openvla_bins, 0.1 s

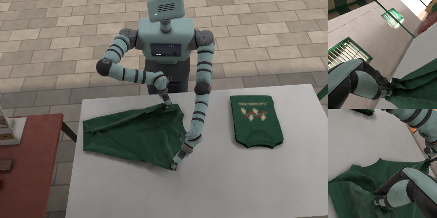R 16 -31 1344, -9 28 96, 47 86 -21, 0, tips 10 32 105, 18 40 105, 1 42 106. L 51 312 1168, -26 79 56, 53 -37 77, 0, tips 12 -31 106, 18 -41 105, 6 -43 107. Base. Camera 1284, -4 -50 -87

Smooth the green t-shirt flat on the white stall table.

129 121 125 133 126 130 0 128 128 128 128 128 128 128 128 128 128 128 128 128 128 128 0 128 128 128 128 128 128 128 128 128 128 128 128
